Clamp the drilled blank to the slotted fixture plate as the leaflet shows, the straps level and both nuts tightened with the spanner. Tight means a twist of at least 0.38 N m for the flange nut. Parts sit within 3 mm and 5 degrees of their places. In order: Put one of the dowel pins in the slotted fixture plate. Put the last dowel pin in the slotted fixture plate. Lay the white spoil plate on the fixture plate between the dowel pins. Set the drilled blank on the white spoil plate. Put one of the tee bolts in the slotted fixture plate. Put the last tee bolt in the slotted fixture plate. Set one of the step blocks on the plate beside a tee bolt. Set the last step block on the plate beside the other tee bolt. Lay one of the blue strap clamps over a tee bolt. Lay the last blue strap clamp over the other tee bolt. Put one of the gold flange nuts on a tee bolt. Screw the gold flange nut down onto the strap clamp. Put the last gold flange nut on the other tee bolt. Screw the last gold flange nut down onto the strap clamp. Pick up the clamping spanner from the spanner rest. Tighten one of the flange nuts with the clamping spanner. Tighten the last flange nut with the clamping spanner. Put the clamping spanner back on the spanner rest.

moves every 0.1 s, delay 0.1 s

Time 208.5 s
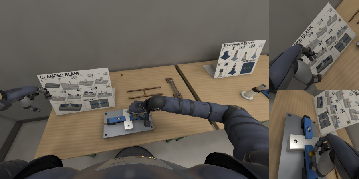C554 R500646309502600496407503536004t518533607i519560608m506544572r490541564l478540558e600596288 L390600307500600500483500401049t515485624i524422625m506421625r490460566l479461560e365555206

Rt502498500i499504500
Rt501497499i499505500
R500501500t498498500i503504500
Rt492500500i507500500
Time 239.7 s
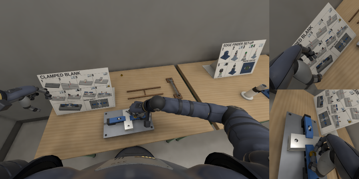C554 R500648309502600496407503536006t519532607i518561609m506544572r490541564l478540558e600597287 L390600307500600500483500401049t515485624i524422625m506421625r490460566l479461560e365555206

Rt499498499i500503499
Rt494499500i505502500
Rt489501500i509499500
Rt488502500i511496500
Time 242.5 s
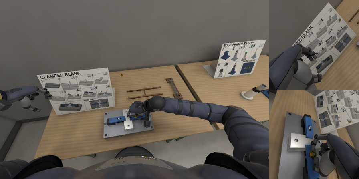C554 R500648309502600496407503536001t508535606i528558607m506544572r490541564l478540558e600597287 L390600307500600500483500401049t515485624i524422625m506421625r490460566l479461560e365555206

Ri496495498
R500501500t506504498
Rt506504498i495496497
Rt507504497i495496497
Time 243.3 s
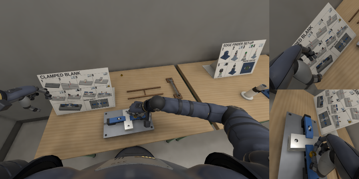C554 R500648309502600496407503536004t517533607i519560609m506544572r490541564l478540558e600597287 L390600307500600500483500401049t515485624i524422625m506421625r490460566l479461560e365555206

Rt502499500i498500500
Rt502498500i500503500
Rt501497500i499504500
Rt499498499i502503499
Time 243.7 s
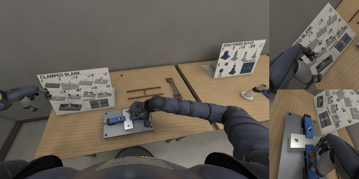C554 R500648309502600496407503536007t519531607i518563608m506544572r490541564l478540558e600597287 L390600307500600500483500401049t515485624i524422625m506421625r490460566l479461560e365555206

Rt493499500i506501500
R500500500t489501500i510498500
Rt488503500i510496500
Rt493504500i505495499
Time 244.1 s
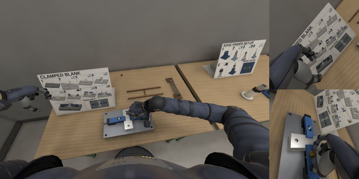C554 R500648309502600496407503536007t509531606i527562608m506544572r490541564l478540558e600597287 L390600307500600500483500401049t515485624i524422625m506421625r490460566l479461560e365555206

Rt499505500i500494499
Rt504507499i496493498
Rt505507498i496493498
Rt505504499i497495499
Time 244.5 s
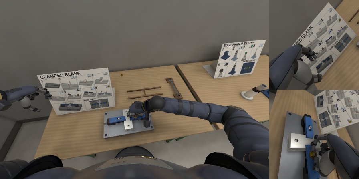C554 R500648309502600496407503536000t507536607i527558608m506544572r490541564l478540558e600597287 L390600307500600500483500401049t515485624i524422625m506421625r490460566l479461560e365555206

Rt506504498i497496498
Rt507503498i496496497
Rt507503498i495497497
Rt508504497i495496497
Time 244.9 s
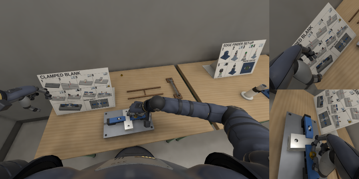C554 R500648309501600496407503536002t510534607i526558608m506544572r490541564l478540558e600597287 L390600307500600500483500401049t515485624i524422625m506421625r490460566l479461560e365555206

Rt508504497i495496497
Ri496495497
Rt505505497i497495497
hold
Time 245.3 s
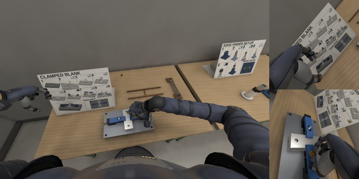C554 R500648309501600496407503536004t517533607i520561609m506544572r490541564l478540558e600597287 L390600307500600500483500401049t515485624i524422625m506421625r490460566l479461560e365555206

Rt502499500i499501500
Rt502497500i499504500
Rt500497500i500504500
Rt495498499i504502499
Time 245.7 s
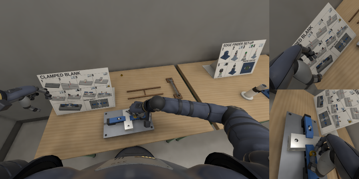C554 R500648309502600496407503536008t520530607i518564608m506544572r490541564l478540558e600597287 L390600307500600500483500401049t515485624i524422625m506421625r490460566l479461560e365555206

Rt490501500i509499500
Rt488502500i511496500
Rt491503500i507496500
Rt497504499i502495499
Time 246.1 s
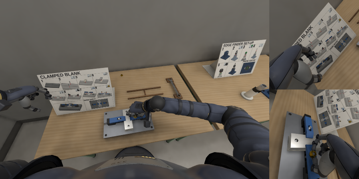C554 R500648309502600496407503536007t509531606i528562608m506544572r490541564l478540558e600597287 L390600307500600500483500401049t515485624i524422625m506421625r490460566l479461560e365555206

Rt502507499i497494498
Rt505508499i496493498
Rt505505500
Rt505504499i496495498
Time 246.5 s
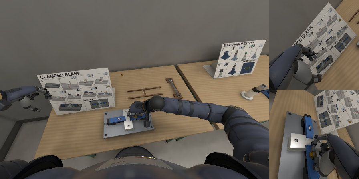C554 R500648309502600496407503536000t508536607i528558608m506544572r490541564l478540558e600597287 L390600307500600500483500401049t515485624i524422625m506421625r490460566l479461560e365555206

Rt506503498i496496498
Rt507503498i495496498
Rt508503498i495496498
Rt508504497i495496497
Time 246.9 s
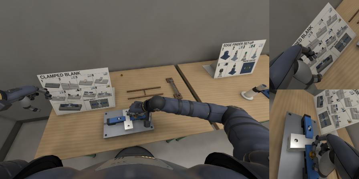C554 R500648309501600496407503536003t511534607i524560609m506544572r490541564l478540558e600597287 L390600307500600500483500401049t515485624i524422625m506421625r490460566l479461560e365555206

Rt508504497i496495497
Rt507505497i497495497
R500501499
Rt502499499i498500499
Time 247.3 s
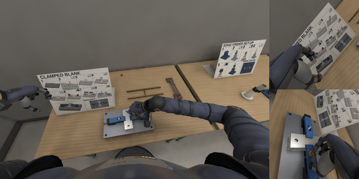C554 R500648309501600496407503536004t518533607i519560608m506544572r490541564l478540558e600597287 L390600307500600500483500401049t515485624i524422625m506421625r490460566l479461560e365555206

Rt502498499i499503499
Rt502497500i499504500
Rt498498500i503503500
Rt492500500i507501500
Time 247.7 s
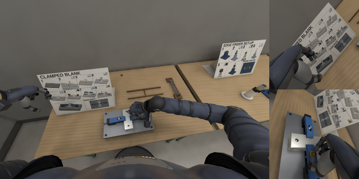C554 R500648309502600496407503536008t519530606i518564608m506544572r490541564l478540558e600597287 L390600307500600500483500401049t515485624i524422625m506421625r490460566l479461560e365555206

R500500501t488502500i510497500
Rt489503500i509496500
Rt495504500i504495500
Rt501505500i500494499
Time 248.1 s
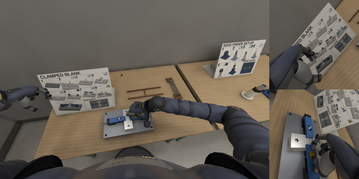C554 R500648309502600496407503536005t507532606i529561608m506544572r490541564l478540558e600597287 L390600307500600500483500401049t515485624i524422625m506421625r490460566l479461560e365555206

Rt505507499i496493498
Rt506505499i496494498
hold
Rt505504498i496496498
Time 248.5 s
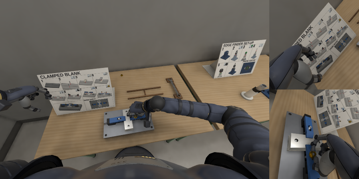C554 R500648309502600496407503536001t509535607i527558608m506544572r490541564l478540558e600597287 L390600307500600500483500401049t515485624i524422625m506421625r490460566l479461560e365555206

Rt505504498
Rt506503498i495496498
Rt507503498
Rt507504497i495496497
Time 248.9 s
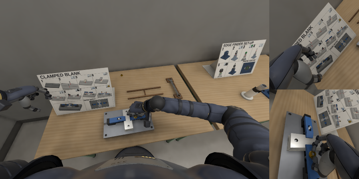C554 R500648309502600496407503536003t512534607i523559609m506544572r490541564l478540558e600597287 L390600307500600500483500401049t515485624i524422625m506421625r490460566l479461560e365555206

Rt507504497
Rt507504497i497495497
Rt504499500i498500500
Rt504498500i499503500
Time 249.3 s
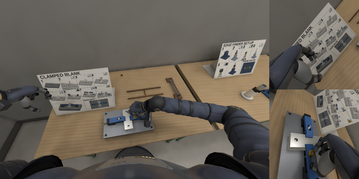C554 R500648309502600496407503536004t516533607i519560608m506544572r490541564l478540558e600597287 L390600307500600500483500401049t515485624i524422625m506421625r490460566l479461560e365555206

Rt503497500i499505500
Rt501498499i501504500
Rt495499499i505501499
Rt490501500i509498500
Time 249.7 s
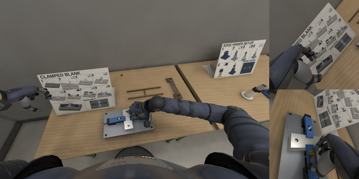C554 R500648309502600496407503536009t517530606i520564608m506544572r490541564l478540558e600597287 L390600307500600500483500401049t515485624i524422625m506421625r490460566l479461560e365555206

Rt489502500i510496500
Rt493503500i506496500
Rt498505499i501494499
Rt503507499i497493498
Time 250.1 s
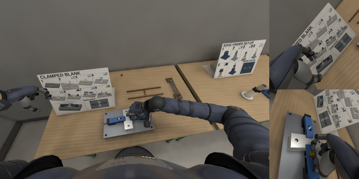C554 R500648309502600496407503536003t507533606i529560608m506544572r490541564l478540558e600597287 L390600307500600500483500401049t515485624i524422625m506421625r490460566l479461560e365555206

Rt505507499i496493498
Rt505504500
Rt505504499
Ri497496498
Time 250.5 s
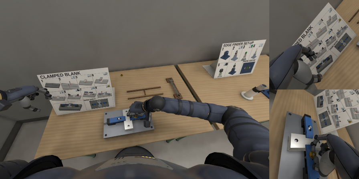C554 R500648309501600496407503536000t508536607i528557608m506544572r490541564l478540558e600597287 L390600307500600500483500401049t515485624i524422625m506421625r490460566l479461560e365555206

Rt505504498
Ri496496498
Rt505504498
Rt505504498
